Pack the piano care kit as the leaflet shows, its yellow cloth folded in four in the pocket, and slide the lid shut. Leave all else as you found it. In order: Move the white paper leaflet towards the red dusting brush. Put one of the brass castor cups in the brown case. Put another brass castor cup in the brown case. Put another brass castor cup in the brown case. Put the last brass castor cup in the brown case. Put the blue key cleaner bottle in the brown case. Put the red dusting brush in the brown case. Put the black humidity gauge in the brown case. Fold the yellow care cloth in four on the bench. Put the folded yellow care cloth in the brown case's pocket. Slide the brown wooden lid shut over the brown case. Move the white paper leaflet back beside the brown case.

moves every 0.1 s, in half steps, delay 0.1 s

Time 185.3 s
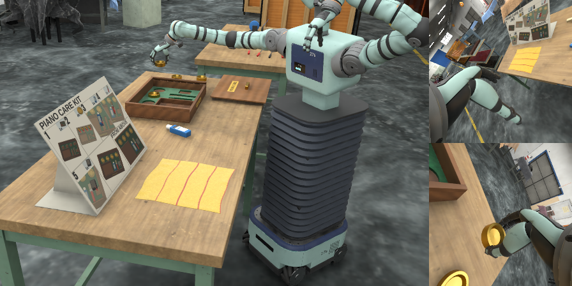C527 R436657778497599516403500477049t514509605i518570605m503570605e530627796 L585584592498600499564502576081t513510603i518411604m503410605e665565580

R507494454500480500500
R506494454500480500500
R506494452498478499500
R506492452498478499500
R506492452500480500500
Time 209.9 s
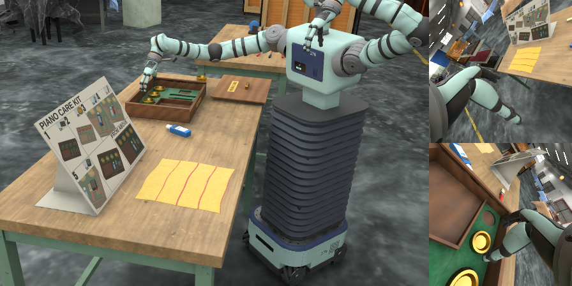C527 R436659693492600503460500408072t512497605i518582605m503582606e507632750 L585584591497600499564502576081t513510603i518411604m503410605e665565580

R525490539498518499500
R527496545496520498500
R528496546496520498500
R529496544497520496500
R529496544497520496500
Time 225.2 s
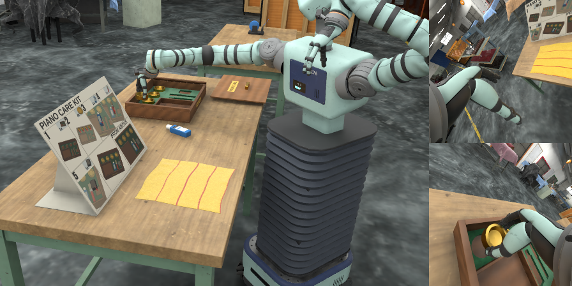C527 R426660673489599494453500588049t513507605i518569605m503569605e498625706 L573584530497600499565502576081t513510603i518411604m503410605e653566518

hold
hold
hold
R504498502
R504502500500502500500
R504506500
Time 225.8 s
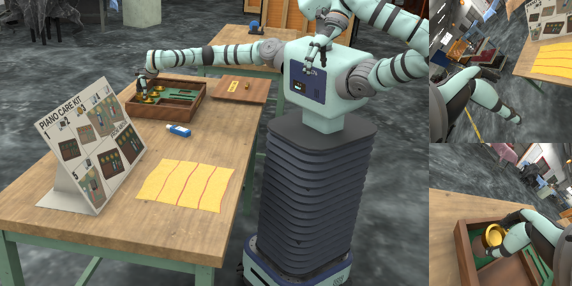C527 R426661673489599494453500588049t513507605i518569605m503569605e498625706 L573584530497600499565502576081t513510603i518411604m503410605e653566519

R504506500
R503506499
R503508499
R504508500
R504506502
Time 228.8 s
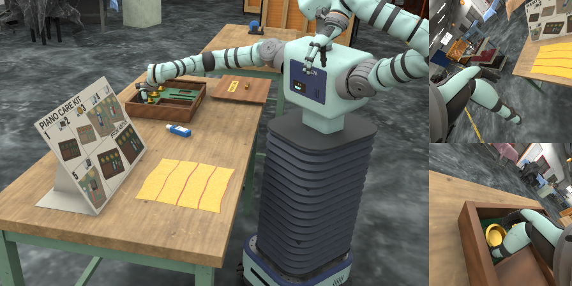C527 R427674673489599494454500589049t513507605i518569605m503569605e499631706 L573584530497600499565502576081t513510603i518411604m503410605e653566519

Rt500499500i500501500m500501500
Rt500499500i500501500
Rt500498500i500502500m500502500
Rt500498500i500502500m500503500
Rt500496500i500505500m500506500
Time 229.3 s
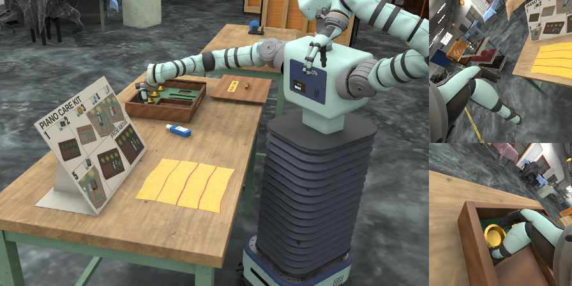C527 R427674673489599494454500589053t512505605i518571605m503571605e499631706 L573584530497600499565502576081t513510603i518411604m503410605e653566519

Rt500497500
Rt500499500
Ri499501500
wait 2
R503486499
R503472499
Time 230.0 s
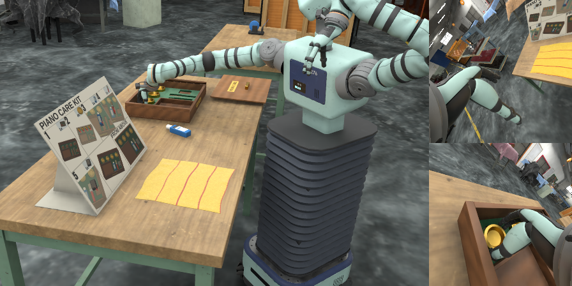C527 R427674673489599494454500589061t512503605i517576605m503576605e499631706 L573584530497600499565502576081t513510603i518411604m503410605e653566518

R504458500
R504448500
R504440502
R502442501500498500500
R502462501
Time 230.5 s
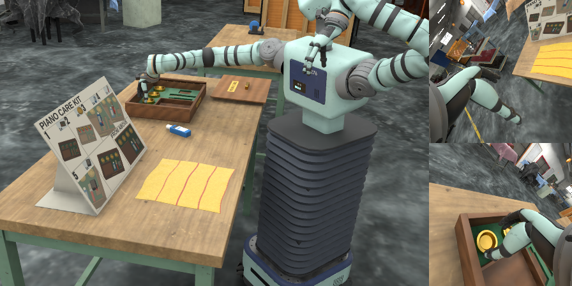C527 R427663672489599494454500589061t512503605i517576605m503576605e498626707 L573584530497600499565502576081t513510603i518411604m503410605e653566519

hold
hold
hold
R506484496500494500500t500501500i500498500m500499500
R511474492502488501500t500506500i500496500m500498500
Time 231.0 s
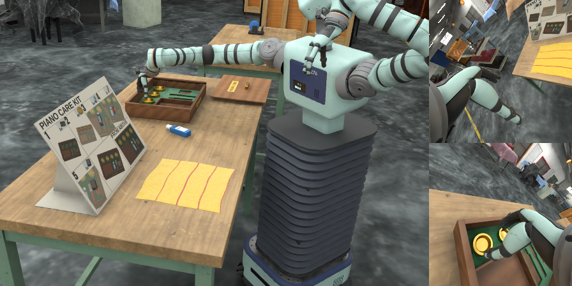C527 R427659672489599494453500588061t512503605i517576605m503576605e498624707 L573584530498600499565502576081t513510603i518411604m503410605e653566518

R514478489502482501500t500502500i500498500
R516488486501478498500t500503500i500497500m500498500
R516494486501478498500t500499500i501500500
R514496485502478501500
R515496483502476501500i500501500
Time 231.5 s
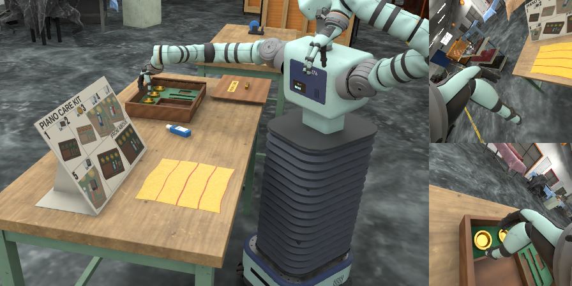C527 R430655669491599494439499579054t513506605i518572605m503574605e499622710 L574584530497600499565502576081t513510603i518411604m503410605e653566518

R517494484501476498500
R519494485501478498500
R518494482500478500500
R517494484500476500500
R516496486502476501500
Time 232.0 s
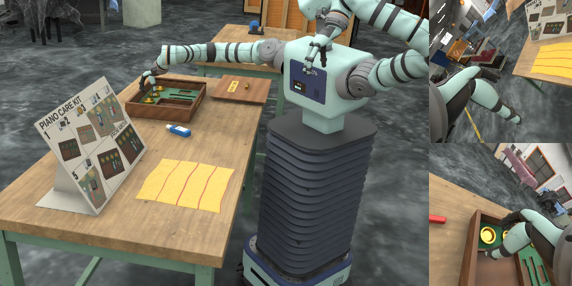C527 R435654664492599493423498564056t512505605i518573605m503574605e501623713 L573584530497600499565502576081t513510603i518411604m503410605e653566518

R515496483502478501500
R515496483501478498500
R514496485501478498500
R514496485500478500500
R516494486500476500500
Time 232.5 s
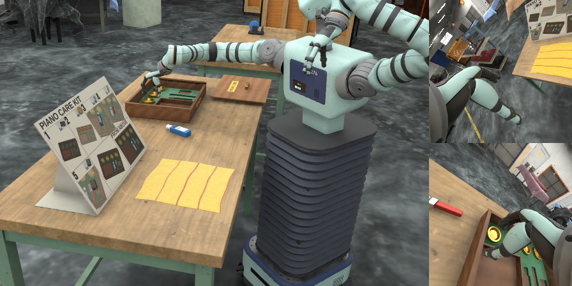C527 R439654659494600493411498545056t512505605i518573605m503574605e502623716 L573584530497600499565502576081t513510603i518411604m503410605e653566518

R516494486502476501500
R516496486503478499500
R517496484501478498500
R517494484500478500500
R516496486500476500500
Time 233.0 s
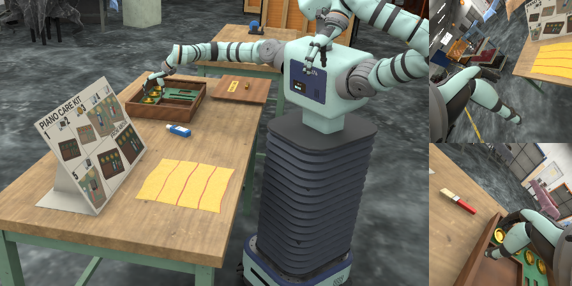C527 R443654654496600493403497524056t512505605i518573605m503574605e504623719 L573584530497600499565502576081t513510603i518411604m503410605e653566518

R517496484500476500500
R517496484502478501500e502512501
R517498484503478499500
R516498481501478498500
R516494481500476500500
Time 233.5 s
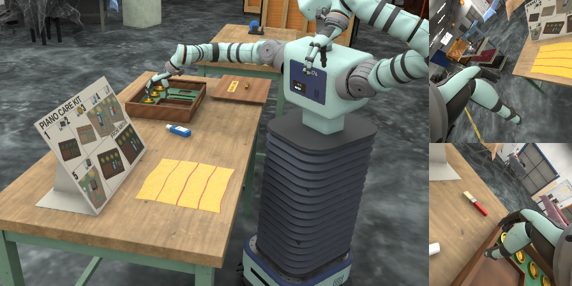C527 R448654649497600494400497502056t512505605i518573605m503574605e505624720 L574584530498600499565502576081t513510603i518411604m503410605e652566518

R517494484500476500500
R516494486502478501500
R517496484502478501500
R517496484501476498500
R517496484501476498500
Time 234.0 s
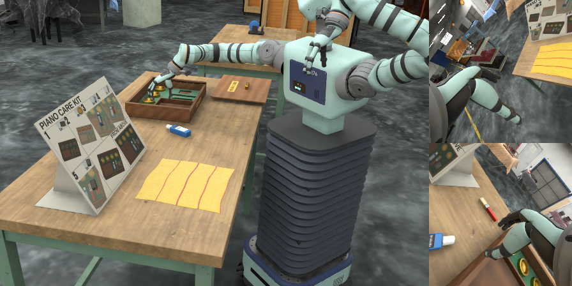C527 R453653645498600495402497480056t512505605i518573605m503574605e506625721 L574584530497600499565502576081t513510603i518411604m503410605e652566518

R517496484500478500500
R514494485500478500500
R514494485502478501500
R516494486502476501500
R517494484501476498500
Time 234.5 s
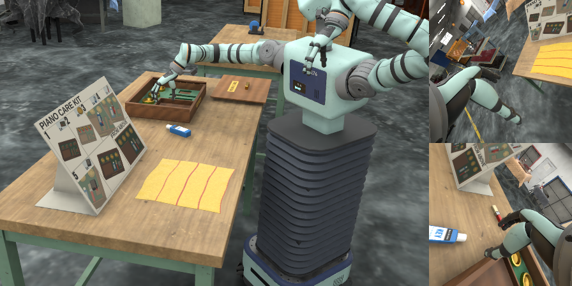C527 R457653640499600496409498459056t512505605i518573605m503574605e506626721 L573584530497600499565502576081t513510603i518411604m503410605e652566518

R517496484501478498500
R517496484500478500500
R517496484502476501500
R517496484502476501500
R517496484500478500500
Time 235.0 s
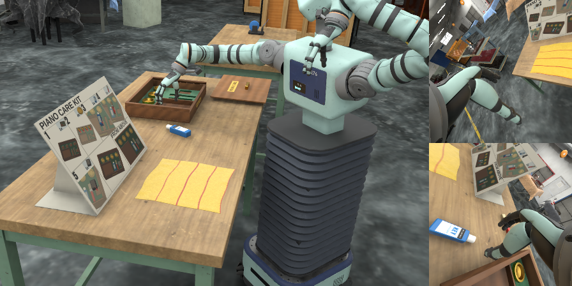C527 R462653636500600497420499440056t512505605i518573605m503574605e506627720 L573584530497600499565502576081t513510603i518411604m503410605e652566518

R515496483501478498500
R514494485501476498500e496514487
R516496486500478500500
R517500484502480501500
R521508481502482501500
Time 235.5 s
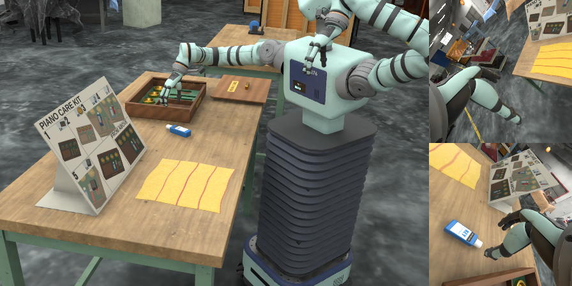C527 R466652631501600498435499424056t512505605i518573605m503574605e505629718 L573584530497600499565502576081t513510603i518411604m503410605e652566518

R523518476500488500500
R529530474500494500500
R531540475
R522544482
R514542489
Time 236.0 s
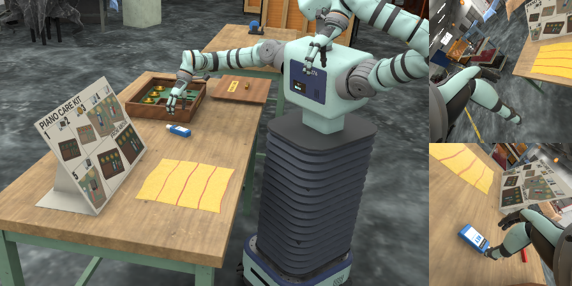C527 R473659625501600500443500418056t512505605i518573605m503574605e505635715 L573584530497600499565502576081t513510603i518411604m503410605e652566518

R509536496
R504526500
R504512502
hold
hold
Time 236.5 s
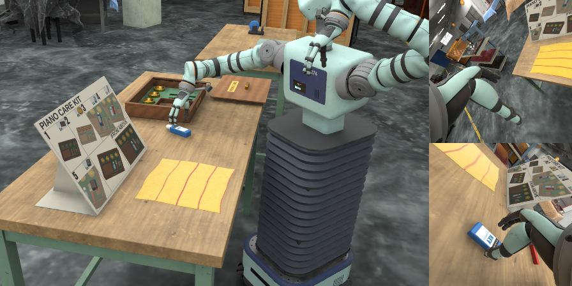C527 R475668624501600500443500418056t512505605i518573605m503574605e507640714 L573584530497600499565502576081t513510603i518411604m503410605e652566518

hold
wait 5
R502500501
R501504498
R501506498
R502506501
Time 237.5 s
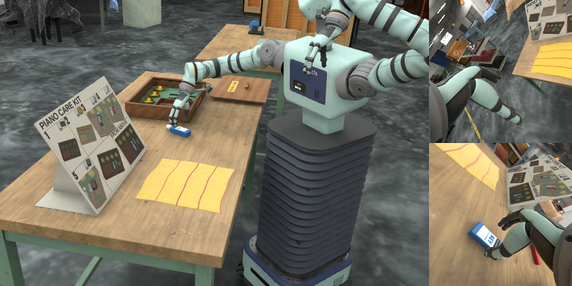C527 R475669623501600499443500418056t512505605i518573605m503574605e507641714 L573584530497600499565502576081t513510603i518411604m503410605e652566518

R502508501
R500508500
R500508500
R500508500499502497500
R500508500e505514494
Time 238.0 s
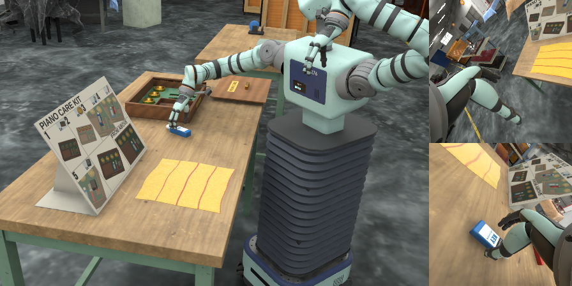C527 R474672623501600500443500418056t512505605i518573605m503574605e507642713 L573584530497600499565502576081t513510603i518411604m503410605e652566518

R502508501
R502508501
R502510501
R502510501
R500508500
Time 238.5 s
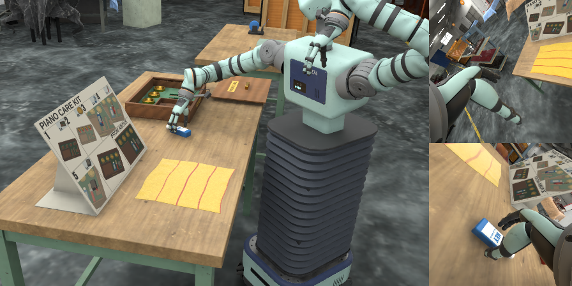C527 R474676623502600499443501418056t512505605i518573605m503574605e509645713 L574584530497600499565502576081t513510603i518411604m503410605e653566518

R500506500
hold
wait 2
Rt500504500i500494500m500495500
hold
Rt500504500i500495500m500495500
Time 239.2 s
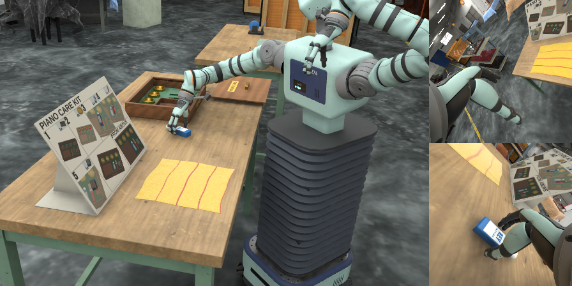C527 R474677623502600499443501418054t513506605i518572605m503572605e509646713 L573584530497600499565502576081t513510603i518411604m503410605e653566519

Rt500504500i500495500m500495500
Rt500504500i500495500m500495500
Rt500504500i500495500m500495500
Rt500504500i500495500m500495500
Rt500504500i500495500m500495500
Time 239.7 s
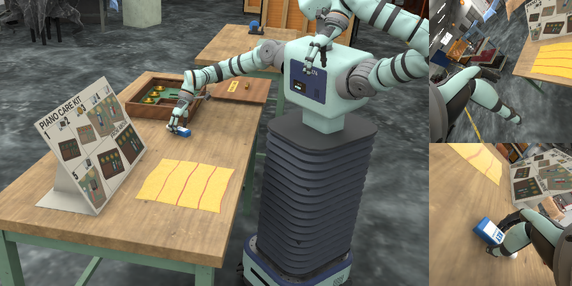C527 R474677623502600499443501418039t513512605i518563605m503564605e509646713 L573584530497600499565502576081t513510603i518411604m503410605e653566519

Rt500504500i500495500m500495500
Rt500505500i500495500m500495500
Rt500500499i500501500m500495500
Rt500506499i500497499m500499499
Rt501513498i500493498m500498499
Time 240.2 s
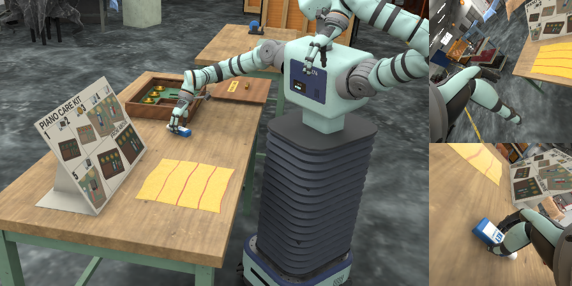C527 R474677623502600499443501418031t513514605i518558606m503558606e509646713 L573584530497600499565502576081t513510603i518411604m503410605e653566519

Rt501519496i500490497m500496498
Rt501517496
Rt501517496i499489497m500494498
hold
hold
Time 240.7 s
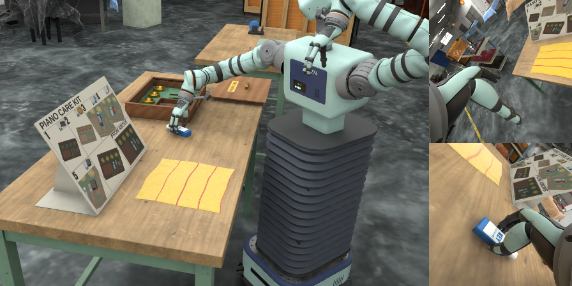C527 R474677623502600499443501418029t513517604i518558605m503559605e509646713 L573584530497600499565502576081t513510603i518411604m503410605e653566519

R502486501
R500476500
R500464500
R500454500
R500446500
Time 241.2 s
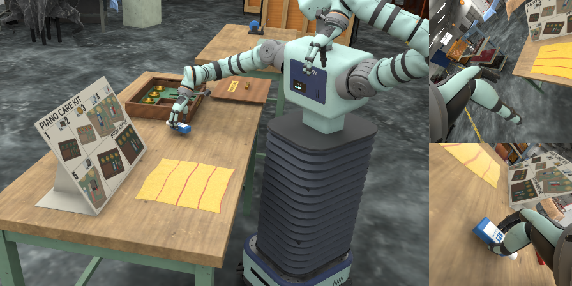C527 R474672623502600499443500418029t513517604i517558605m503559605e508643713 L573584530497600499565502576081t513510603i518411604m503410605e653566519

R502442501
R502440505
R500442509
R500456522500498500500e498476513
R500470536500494500500
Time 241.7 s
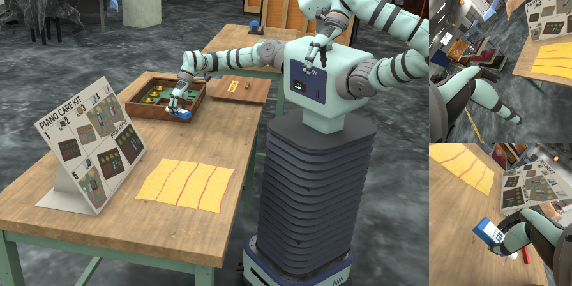C527 R473656625502600499443500418029t513517604i517558605m503559605e504633715 L573584530497600499565502576081t513510603i518411604m503410605e653566518

R501484547500492500500
R501494556500492500500
R502498559500492500500
R502496557500490500500
R502494557500490500500e533494537
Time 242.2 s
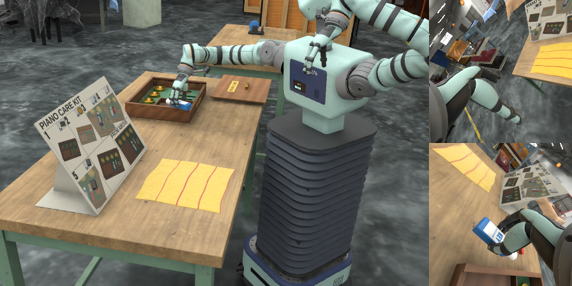C527 R473655639502600499449500414029t513517604i517558605m503559605e510629725 L573584530497600499565502576081t513510603i518411604m503410605e653566518

R502496559503492499500e532498534
R500498558503492499500
R501498556500490500500
R500498558500490500500
R502500559503492499500
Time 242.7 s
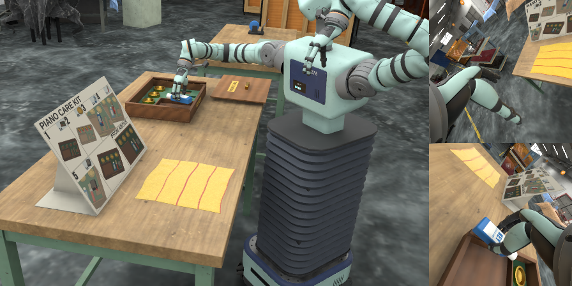C527 R473654655502600499457499410029t513517604i517558605m503559605e520628735 L573584530497600499565502576081t513510603i518411604m503410605e652566518

R502500559503492499500
R502498559500490500500
R500498558500490500500
R501498556503492499500t500516497m501493498e521514511
R502498557503492499500e521512511
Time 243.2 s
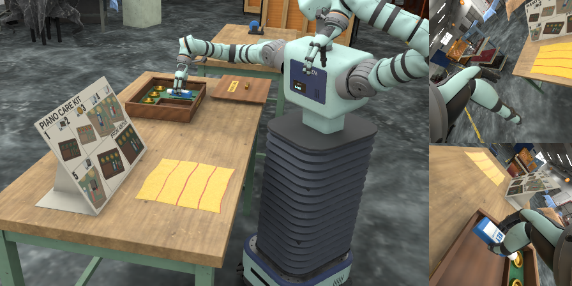C527 R472655671502600499465499406029t513517604i517558605m503559605e529631741 L573584530497600499565502576081t513510603i518411604m503410605e652566518

R502498559500490500500
R501496561500490500500
R501496561503492499500
R501498561503492499500
R499500560503490499500
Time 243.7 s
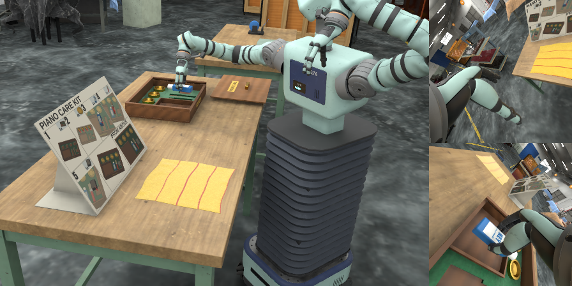C527 R472655688502600499474500404029t512516605i517557605m504558605e535633744 L573584530497600499565502576081t513510603i518411604m503410605e652566518

R500500558503490499500
R501500556501492498500
R501504552500492500500
R502512544502494501500
R503524526
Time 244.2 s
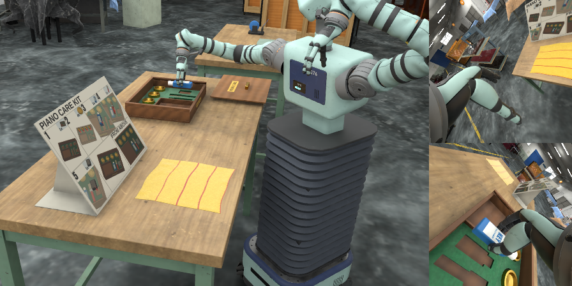C527 R472656703502600499482500402029t512516605i517557605m504558605e538632746 L573584530497600499565502576081t513510603i518411604m503410605e652566518

R503532508
R502528501500498500500
R502520501
R502508501t502517496i500490498m500494498
R503500499
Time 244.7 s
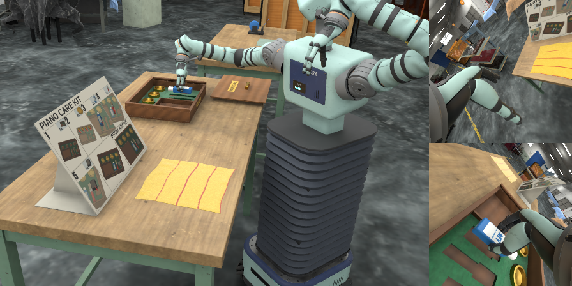C527 R472664706502600499483500401029t512516605i517557605m504558605e539636745 L573584530498600499565502576081t513510603i518411604m503410605e652566518

hold
hold
hold
R503498499
R503502499
R503506499
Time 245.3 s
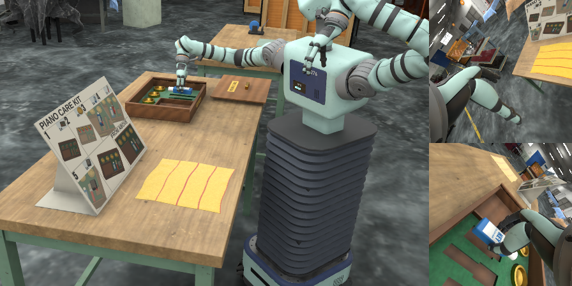C527 R472664706502600500483500401029t512516604i518558605m503558605e539637745 L573584530498600499565502576081t513510603i518411604m503410605e652566518

R503506499
R504506500
R504508500
R503508499
R502508501
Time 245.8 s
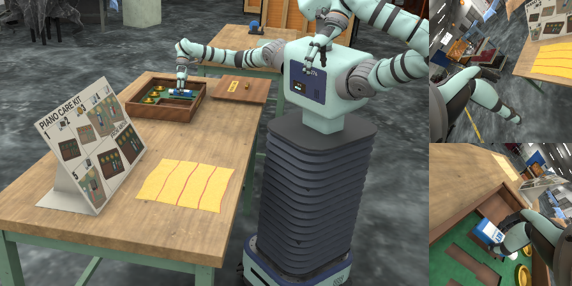C527 R472667706502600500483500401029t513516604i518558605m503558605e540639745 L573584530498600499565502576081t513510603i518411604m503410605e652566518

R502508501
R503506499e501512494
R503506499
R503506499
R503508499
